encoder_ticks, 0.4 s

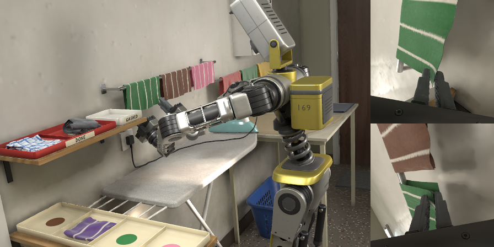R joints 79 7 -117 65 -48 -90 42, 639 -36 1165, 74 1 67, 67 1 -74, 11. L joints 76 28 -111 75 -61 -86 48, 640 168 1157, 74 1 67, 67 0 -74, 10. Torso joints 481. Base. Camera -519 1482 1513, 55 -80 -24, -84 -54 -10
2951,2132,715,2787,1500,1021,2530,11,2911,2370,787,2899,1357,1074,2590,10,481,0,0,2048

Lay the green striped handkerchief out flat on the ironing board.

2950,2131,715,2786,1500,1021,2530,6,2911,2370,787,2899,1357,1074,2590,0,481,0,0,2048
